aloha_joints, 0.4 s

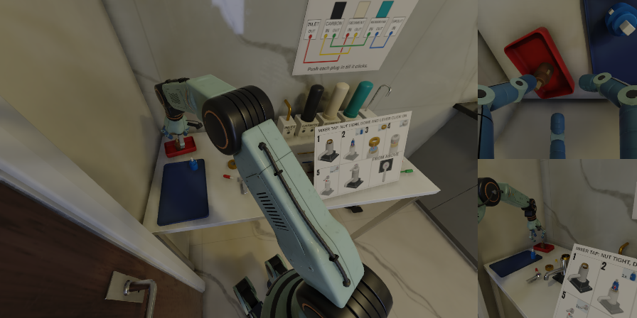R joints -8 38 61 -2 52 -106, 676 94 127, 30 4 -95, -40 91 -9, 55, tips 0 -35 146, 31 18 146, -31 18 146. Torso joints 205. Base. Camera 44 169 632, 57 -35 -74, -52 -85 0
[-0.138, 0.667, 1.073, -0.030, 0.915, -1.851, 0.39, 0.000, -0.035, 0.146, 0.031, 0.018, 0.146, -0.031, 0.018, 0.146, 0.205, 0.000, 0.000, 0.000]

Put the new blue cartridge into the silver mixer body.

[-0.144, 0.632, 1.180, -0.024, 1.127, -2.157, 0.24, 0.000, -0.028, 0.145, 0.023, 0.014, 0.144, -0.024, 0.014, 0.144, 0.205, 0.000, 0.000, 0.000]
